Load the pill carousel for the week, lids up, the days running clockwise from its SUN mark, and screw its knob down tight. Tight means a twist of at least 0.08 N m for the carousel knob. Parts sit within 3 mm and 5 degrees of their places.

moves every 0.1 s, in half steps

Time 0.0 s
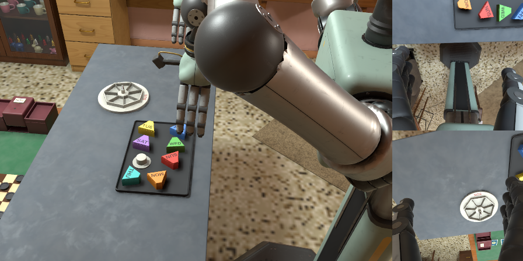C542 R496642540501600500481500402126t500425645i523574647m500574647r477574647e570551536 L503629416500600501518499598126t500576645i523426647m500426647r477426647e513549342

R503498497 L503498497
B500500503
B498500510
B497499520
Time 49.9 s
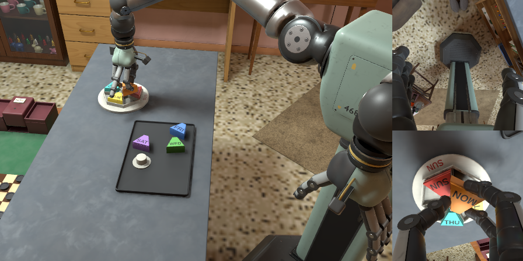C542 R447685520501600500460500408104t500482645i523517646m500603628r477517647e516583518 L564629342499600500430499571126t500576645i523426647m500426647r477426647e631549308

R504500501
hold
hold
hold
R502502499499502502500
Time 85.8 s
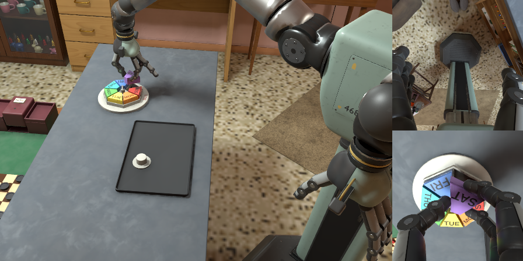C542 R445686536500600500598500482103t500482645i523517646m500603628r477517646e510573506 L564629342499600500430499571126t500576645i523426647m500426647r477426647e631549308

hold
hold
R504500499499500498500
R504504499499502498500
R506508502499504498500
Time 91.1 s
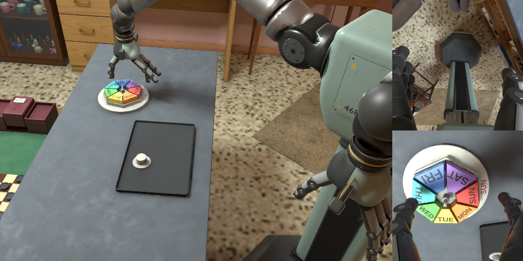C542 R447686531503600498599497485115t500433645i523603629m500565647r477602630e509572506 L564629342499600500430499571126t500576645i523426647m500426647r477426647e630549308

R519490426501482502500t500509500m500490500e506460479
R524492411501476502500t500508500m500489500
R527494402500474500500t500507500m500489500
R525496399499474502500t500506500m500488500
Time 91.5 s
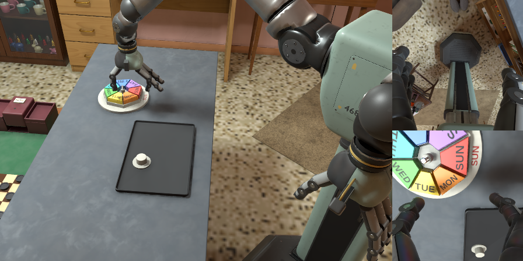C542 R451685511501600499600499502093t500442646i523603629m500552647r477602629e511563501 L564629342499600500430499571126t500576645i523426647m500426647r477426647e630549308

R525496399499474502500t500506499m500489500
R527498400500474500500t500507499m500489500
R527498402500474500500t500508499m500489500
R525498401499474502500t500509500m500488500
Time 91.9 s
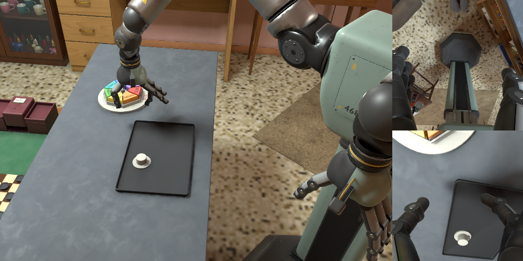C542 R456685489501600500598500522072t500449645i523603629m500539647r477602629e511557495 L564629342499600500430499571126t500576645i523426647m500426647r477426647e630549308

R525498399499474502500t500509500m500489500
R527498402500474500500t500509500m500495500
R527500400500472500500t500509500m500496500e481492457
R526504397500472500500t500509500e479496452
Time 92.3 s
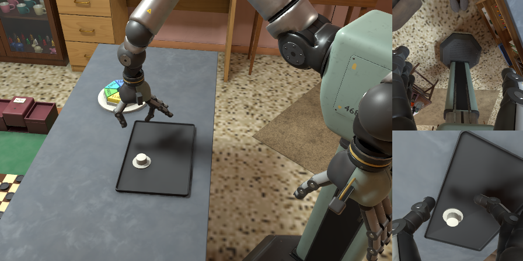C542 R461685467500600500591500541055t500459645i523603629m500531647r477602629e509555488 L564629342499600500430499571126t500576645i523426647m500426647r477426647e630549308

R524508403500474500500t500510500e477504456
R524512409498478499500t500503500m500494499e476508455
R521516421498480499500t500510498i500497502m500482495r500496503e475510457
R517520440500484500500t500502500i500500499m500501500r500501500
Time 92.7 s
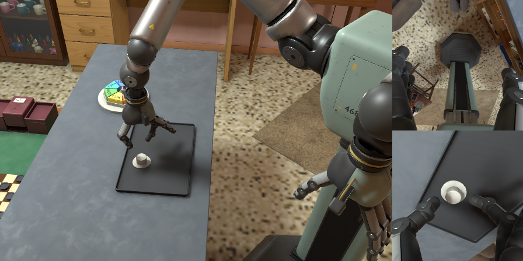C542 R465689449500600500583499556036t500467644i523600631m500521644r477600631e504555479 L564629342499600500430499571126t500576645i523426647m500426647r477426647e630549308

R512520458499488502500t500502500i500501499m500503501
R509516478t500501500i500502498m500510502
R505510491498498499500
Rt500501500i500504496
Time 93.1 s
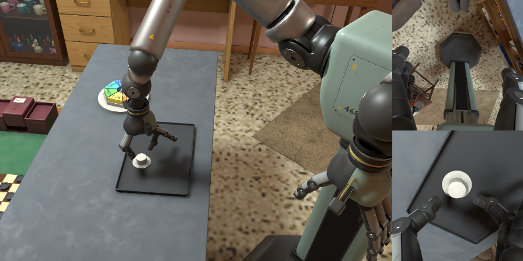C542 R466693445500600500581500559044t500468644i523598633m500529646r477602629e501558475 L564629342499600500430499571126t500576645i523426647m500426647r477426647e630549308

Ri500504496
Ri500504496
hold
R502502501
R499510504
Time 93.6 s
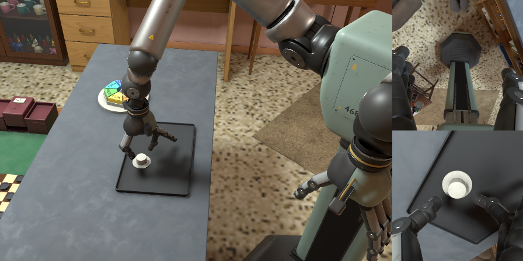C542 R466693445500600500581500559044t500468645i523598633m500530646r477602629e501558475 L564629342499600500430499571126t500576645i523426647m500426647r477426647e630549308

R499520504
R501526502i500504496
R502526501
R502520501
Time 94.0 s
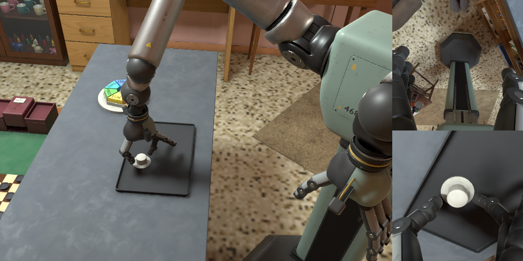C542 R465699445501600500581500559044t500468645i523598633m500530646r477602629e498562474 L564629342499600500430499571126t500576645i523426647m500426647r477426647e630549308

R504514501
Ri500504496
hold
hold
R502498501t500503500i500505495m500497500
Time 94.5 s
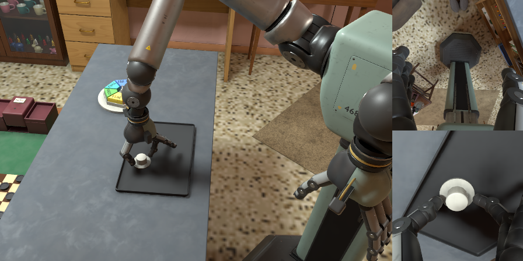C542 R465700445500600500581500559044t500468645i523597634m500530646r477602629e497564474 L564629342499600500430499571126t500576645i523426647m500426647r477426647e630549308

Rt500504500m500496500
Rt500504500m500496500
Rt500504500m500496500
Rt500504500m500496500
Rt500504500m500496500
Rt500504500m500496500
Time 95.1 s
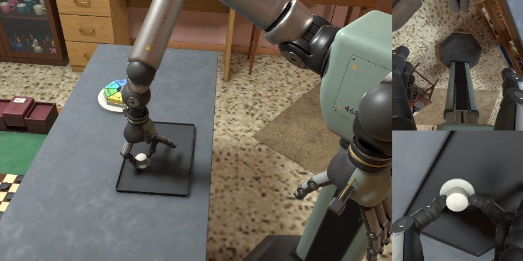C542 R465700445500600500581500559032t500474645i523598633m500523646r477602629e497564474 L564629342499600500430499571126t500576645i523426647m500426647r477426647e630549308

Rt500504500m500496500
Rt500499500m500499500
Rt500504499i500504497m500493498r500498502
Rt500509497i500501500m500485495r500494505
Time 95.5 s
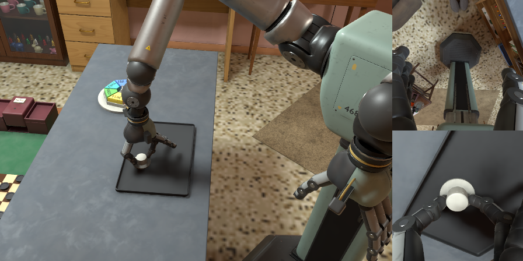C542 R465700445500600500581500559028t500475645i523599632m500521646r477602630e497564474 L564629342499600500430499571126t500576645i523426647m500426647r477426647e630549308

Rt500513496i500496503m500481493
Ri500493506m500483494r500494505
Rt500513496i500493505m500482494r500494505
Ri500496503r500493505
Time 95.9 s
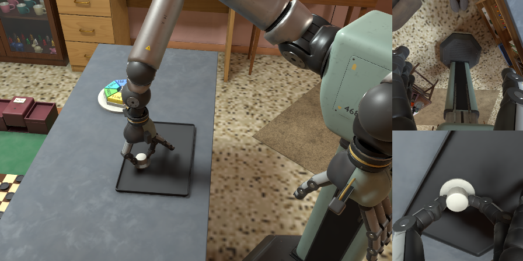C542 R465700445500600500581500559026t500477644i523591638m500520646r477594636e497564474 L564629342499600500430499571126t500576645i523426647m500426647r477426647e630549308

Ri500497502r500493505
R502488501i500496503r500493504
R502474501i500498501m500482493r500493504
R503458503
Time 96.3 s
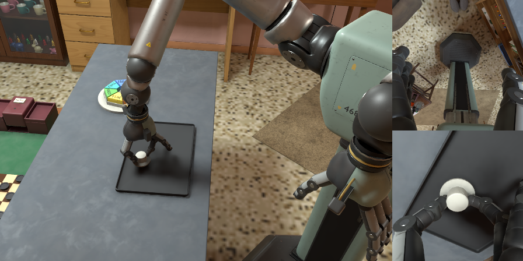C542 R465697445500600500581500559026t500477644i523588641m500520646r477586641e498562475 L564629342499600500430499571126t500576645i523426647m500426647r477426647e630549308

R502442509500498500500r500494503
R494436529502492501500e531472536
R482442561502482501500r500495502
R477458587500476500500r500496502
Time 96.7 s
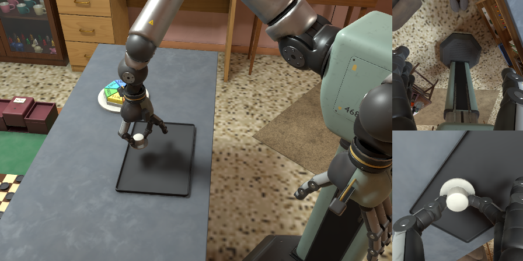C542 R462685455500600500575500566026t500477644i523584643m500520646r477580644e505556482 L564629342499600500430499571126t500576645i523426647m500426647r477426647e630549308

R471472598500474500500
R471488598500474500500
R471494600502472501500
R470496602502472501500
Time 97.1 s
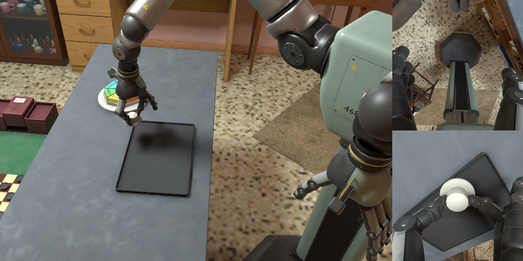C542 R456683476500600500560500580026t500477644i523584643m500520646r477578645e509554488 L564629342499600500430499571126t500576645i523426647m500426647r477426647e630549308

R471498600502472501500
R470498602500472500500
R472498602500472500500
R472498602501474502500
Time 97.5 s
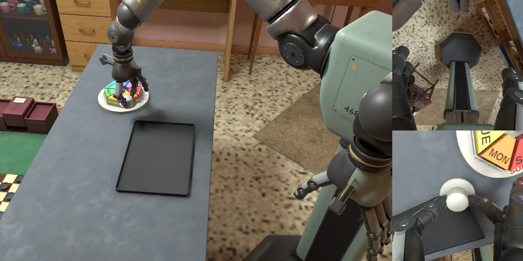C542 R449683498501600500542500591026t500477644i523584643m500520646r477578645e509557491 L564629342499600500430499571126t500576645i523426647m500426647r477426647e631549308

R471500600501474502500
R471500598502474501500
R473500592500474500500
R478502581499478502500
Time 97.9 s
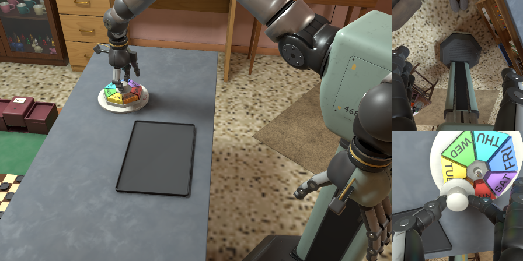C542 R442683519501600500523500597026t500477644i523584643m500520646r477578645e506564494 L564629342499600500430499571126t500576645i523426647m500426647r477426647e631549308

R485502566501482502500
R489504545502488501500
R495506524500494500500
R500506508
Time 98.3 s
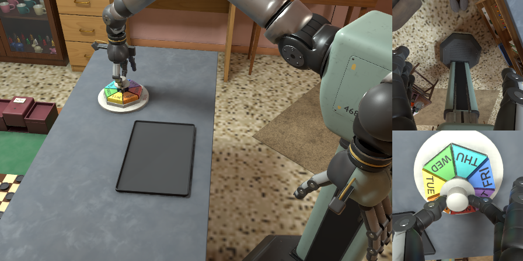C542 R440685528501600500516500599026t500477644i523584643m500520646r477578645e504570496 L564629342499600500430499571126t500576645i523426647m500426647r477426647e631549308

hold
hold
hold
R504498499
R502502501502498501500
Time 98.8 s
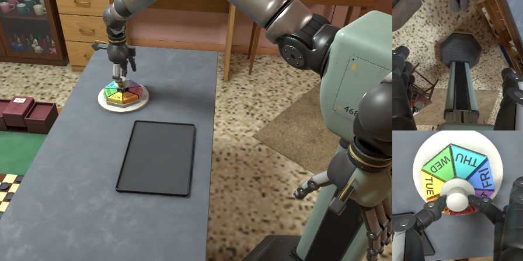C542 R440685528500600500516500599026t500477644i523584643m500520646r477578645e504571497 L564629342499600500430499571126t500576645i523426647m500426647r477426647e631549308

R502506501
R502508499
R504508499
R504508501
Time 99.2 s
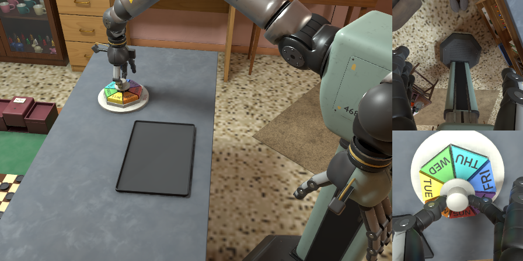C542 R440688528500600501515499599026t500477644i523584643m500520646r477578645e503572496 L564629342499600500430499571126t500576645i523426647m500426647r477426647e631549308

R504508501
R502508499
R502508499
hold
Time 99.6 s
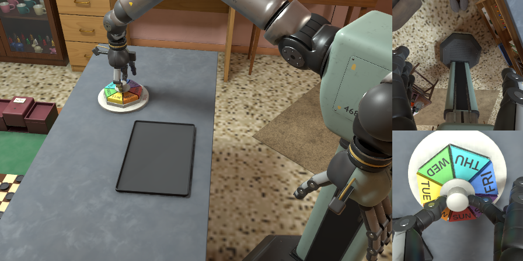C542 R440690528500600501515499599026t500477644i523584643m500520646r477578645e502573497 L564629342499600500430499571126t500576645i523426647m500426647r477426647e631549308

hold
R504500501
hold
R504500501500502500500m500481493
R502500501500528500500t500518493m500473488
R502500501500564500500t500519493m500472488
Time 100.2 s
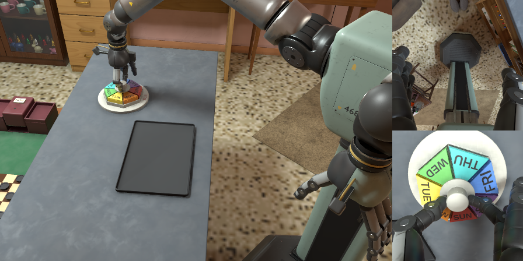C542 R440690528500600501523499597025t500477644i523584643m500520646r477578645e503574497 L564629342499600500430499571126t500576645i523426647m500426647r477426647e631549308

R504502501499586502500m500471487
R504502501499592502500t500519493
R504500501500592500500
R504502501500592500500
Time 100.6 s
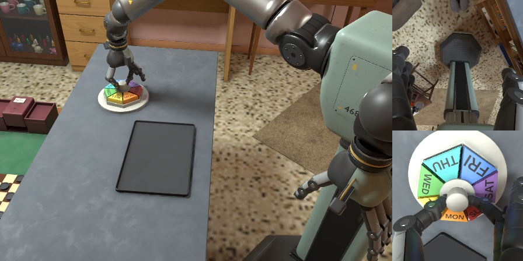C542 R440690528500600501577500564025t500477644i523584643m500520646r477578645e505576502 L564629342499600500430499571126t500576645i523426647m500426647r477426647e631549308

R504502501500594500500
R503502503500594500500
R503502503500592500500
R503502503500592500500
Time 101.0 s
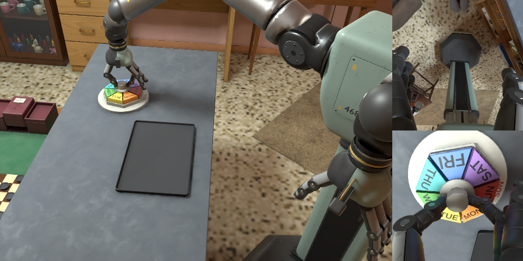C542 R440690527500600501600500499024t500477644i523584643m500520646r477578645e506580506 L564629342499600500430499571126t500576645i523426647m500426647r477426647e630549308

R503502503500592500500
R505502504499594502500
R505502504499592502500
R505502504500592500500
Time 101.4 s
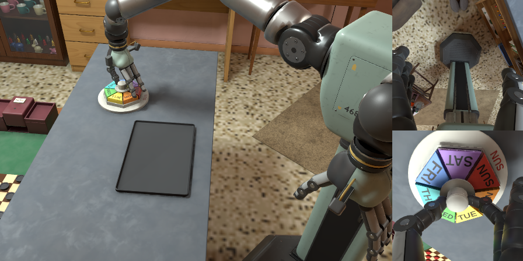C542 R439691527500600500577500436024t500478644i523584643m500520646r477578645e508585510 L564629342499600500430499571126t500576645i523426647m500426647r477426647e630549308

R505502504500592500500
R505502504500592500500
R507502504500594500500
R507504504500592500500
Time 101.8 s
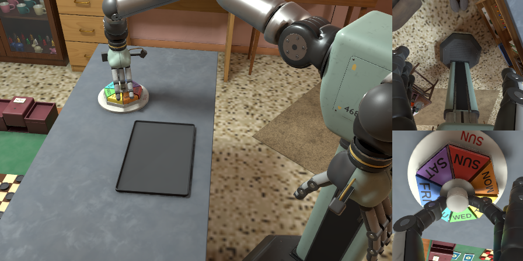C542 R439691527500600500518500402024t500478644i523584643m500520646r477578645e509590513 L564629342499600500430499571126t500576645i523426647m500426647r477426647e631549308

R507502504500590500500
R507502504500592500500
R507502504501594498500
R507504504501594498500
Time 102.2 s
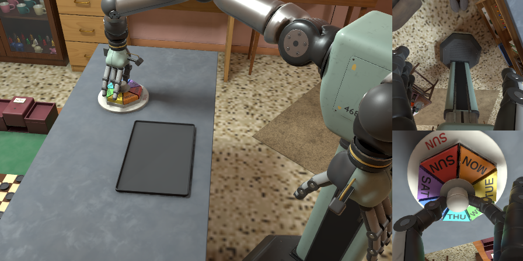C542 R439691527500600500452500412024t500478644i523584643m500520646r477578645e509594514 L564629342499600500430499571126t500576645i523426647m500426647r477426647e631549308

R507504504502592501500
R508502502502592501500
R508502502500594500500
R508502502500592500500
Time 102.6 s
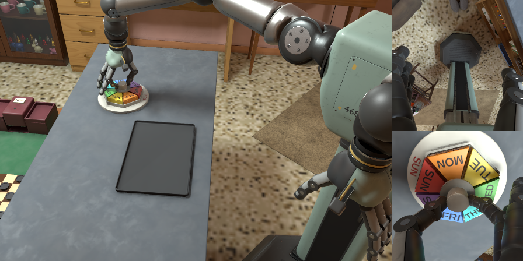C542 R439691527500600500407500462024t500478644i523584643m500520646r477578645e510596515 L564629342499600500430499571126t500576645i523426647m500426647r477426647e631549308

R508502502500592500500
R508504502500592500500
R507504504500594500500
R507502504500592500500
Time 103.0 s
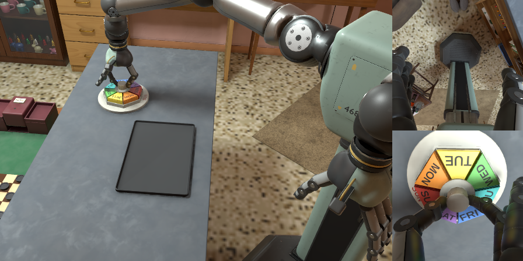C542 R439691527499600500404499529024t500478644i523584643m500520646r477578645e510598515 L564629342499600500430499571126t500576645i523426647m500426647r477426647e631549308

R505502504500592500500
R505502504500592500500
R505502504500592500500
R505504504500592500500
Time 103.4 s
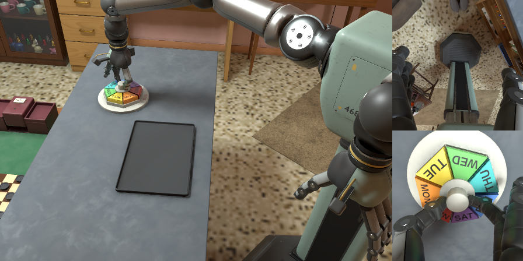C542 R439691527500600501445499583024t500478644i523584643m500520646r477578645e510599515 L564629342499600500430499571126t500576645i523426647m500426647r477426647e631549308

R505504504500580500500
R505502504500546500500
hold
hold
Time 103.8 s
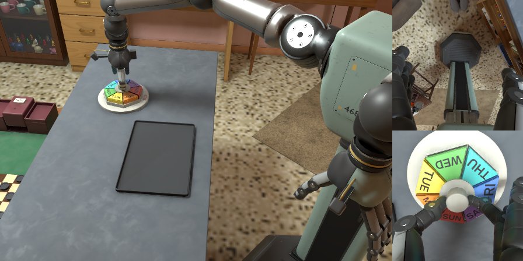C542 R439691527500600501479499598024t500478644i523584643m500519646r477578645e510600515 L564629342499600500430499571126t500576645i523426647m500426647r477426647e630549308

R504498501
hold
hold
hold
hold
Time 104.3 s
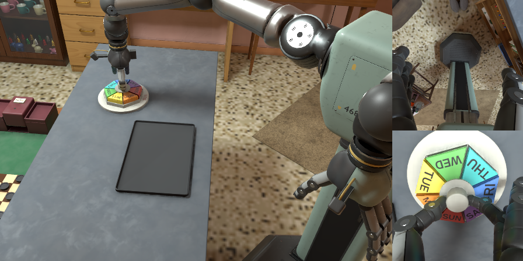C542 R439691527500600501479499598024t500478644i523584643m500519646r477578645e510600515 L564629342499600500430499571126t500576645i523426647m500426647r477426647e631549308

R504498499
hold
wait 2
R506500502t500512496i500503498m500483494
R505502504500498500500t500502499i500501500m500497499
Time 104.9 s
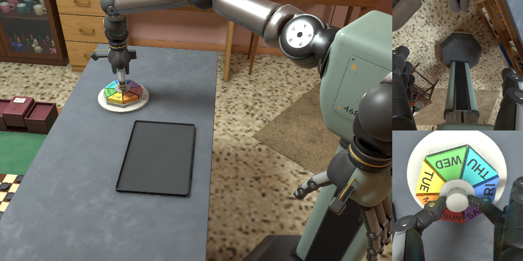C542 R439691527500600501479499598025t500477644i523584643m500520646r477578645e510599516 L564629342499600500430499571126t500576645i523426647m500426647r477426647e631549308

R505500504500496500500t500499500m500501500
R506496502500496500500
R506494502500494500500t500499500
R504492501500486500500i500499501m500501500
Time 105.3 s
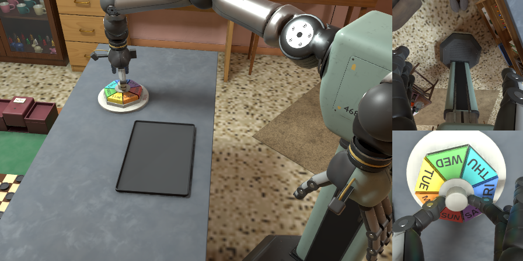C542 R440690528500600501474499597029t500474645i523585643m500521646r477578645e510599516 L564629342499600500430499571126t500576645i523426647m500426647r477426647e631549308

R504494501500452500500t500497500i500503498m500505500r500504498
R504496499500416500500t500494500i500510494m500508500r500513493
R504496499500398500500t500493500i500511492r500514492
R504498499500396500500t500495500i500509494r500513492
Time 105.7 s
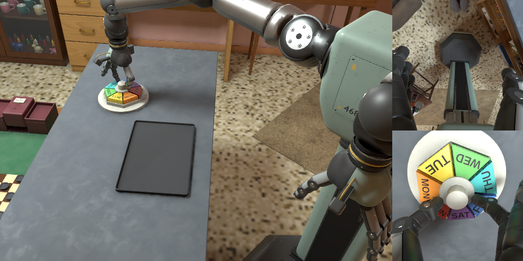C542 R440690528500600501423500564042t500469645i523591639m500528646r477590639e510598516 L564629342499600500430499571126t500576645i523426647m500426647r477426647e631549308

R504498499500394500500t500499500i500511491m500502501r500513491
R502496499500394500500r500510492
R504496499500394500500r500507494
R504498499502396501500i500506495
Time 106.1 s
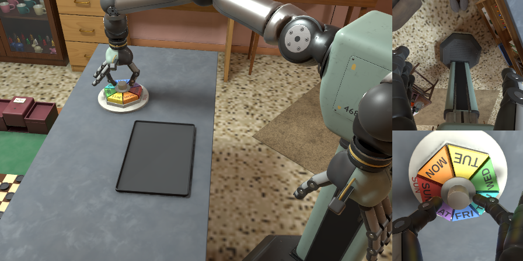C542 R440690528500600500401500490044t500468645i523596635m500530647r477601631e510597515 L564629342499600500430499571126t500576645i523426647m500426647r477426647e631549308

R504498499502394501500i500506495r500502498
R504498499501396498500i500506495
R504498499501396498500r500501499
R504498499500398500500
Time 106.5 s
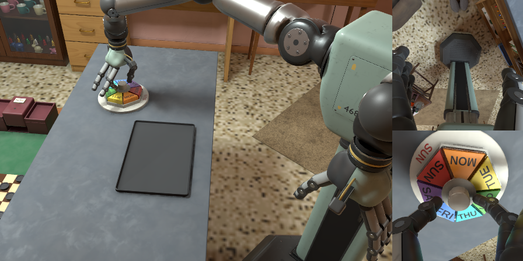C542 R440690528501600501437501423043t500469645i523602630m500530647r477602629e509595514 L564629342499600500430499571126t500576645i523426647m500426647r477426647e631549308

R504496499500396500500i500501499
R504496499500396500500
R504498499500398500500
R504498499500396500500i500501499
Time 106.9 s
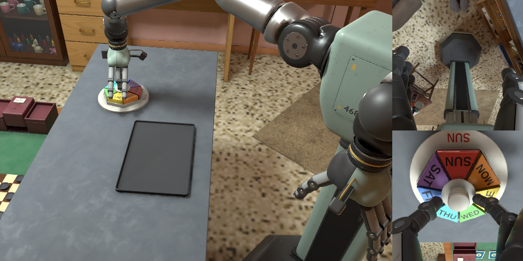C542 R440690528501600501510501400043t500469645i523601630m500530647r477602629e509591513 L564629342499600500430499571126t500576645i523426647m500426647r477426647e631549308

R504498499500394500500e495484490
R504496499500396500500i500502498
R502496501500396500500
R504498499500396500500
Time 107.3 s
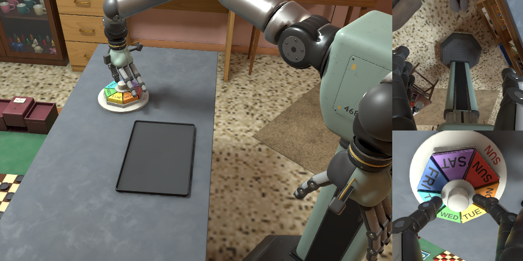C542 R440690528501600501578500437043t500469645i523601631m500530647r477602629e508586511 L564629342499600500430499571126t500576645i523426647m500426647r477426647e631549308

R504498499499396502500
R504498499499396502500
R504498499502394501500
R504498499502396501500
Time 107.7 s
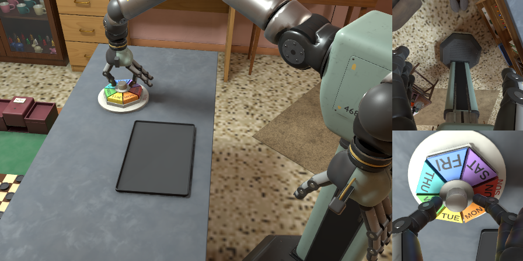C542 R440690528500600501599499511043t500469645i523601631m500530647r477602629e507580507 L564629342499600500430499571126t500576645i523426647m500426647r477426647e631549308

R502496499500396500500
R502496501500398500500
R502498501500396500500
R502498501500396500500
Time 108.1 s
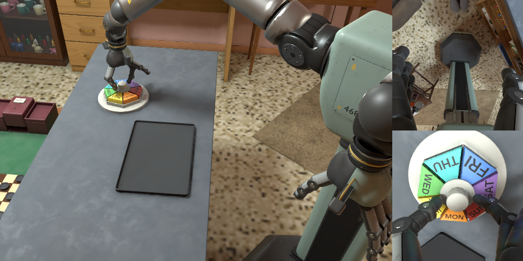C542 R440690528501600501563499578043t500469645i523601631m500530647r477602629e505576502 L564629342499600500430499571126t500576645i523426647m500426647r477426647e631549308

R504498499500394500500
R504496499500398500500
R504496499500398500500
R502498499500398500500
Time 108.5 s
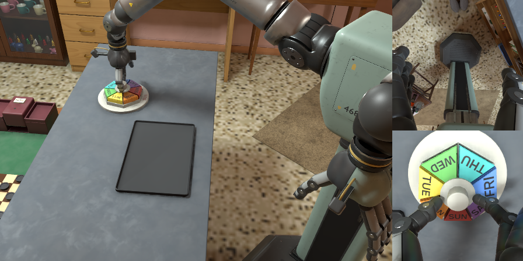C542 R440690528501600501489499599043t500469645i523601631m500530647r477602629e502573495 L564629342499600500430499571126t500576645i523426647m500426647r477426647e631549308

R502498501500396500500
R504498501500400500500
R504498501500418500500
R502498499500442500500
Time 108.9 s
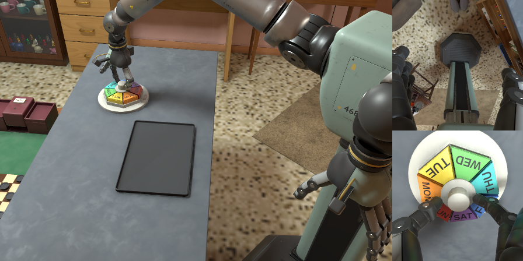C542 R440690528501600501430500571043t500469645i523601631m500530647r477602629e498574490 L564629342499600500430499571126t500576645i523426647m500426647r477426647e631549308

R502498499498468501500
hold
hold
R504496501
